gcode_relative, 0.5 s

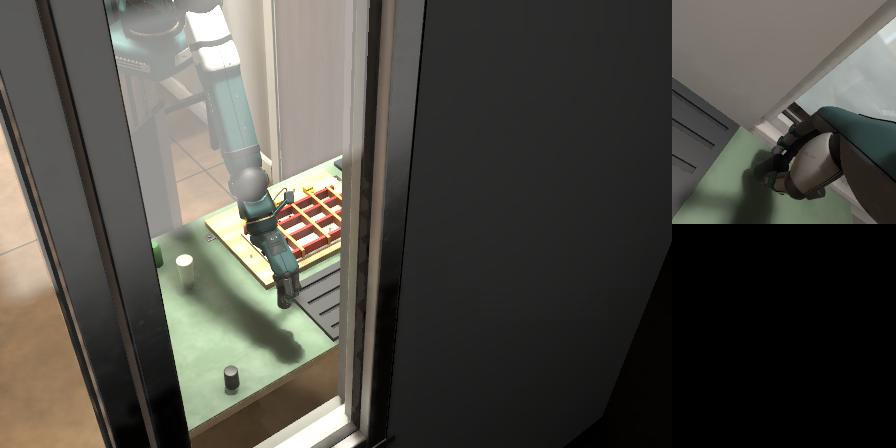R 578 -386 99, 0 -2 -100, 80 -60 1, 20, tips 15 27 124, 24 62 126, 6 63 126. Base. Camera 1104 -1374 1257, -29 69 -66, 92 39 1

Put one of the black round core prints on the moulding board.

G91 G1 X-10.7 Y117.4 Z-0.4 A0.0 B-0.2 C8.7 S5.7
